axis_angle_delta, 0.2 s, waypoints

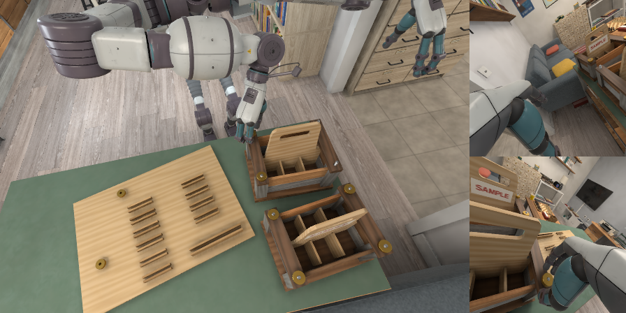R 671 7 913, -1 0 -100, 64 -77 0, 41, tips 22 27 153, 34 89 154, 9 89 154. L 679 498 1046, 0 1 -100, -100 -1 0, 119, tips 21 14 152, 30 -130 154, 6 -130 154. Camera 1088 -155 1523, -49 11 -86, 34 94 -7

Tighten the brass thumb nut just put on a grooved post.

right position: -0.3 -0.1 0.1; rotation: -0.02 -0.03 1.00 20.0; gripper: 4.1; thumb: 0.0 0.0 0.0; index: 0.0 0.1 0.0; middle: 0.0 -0.1 0.0
left position: 0.0 0.0 0.0
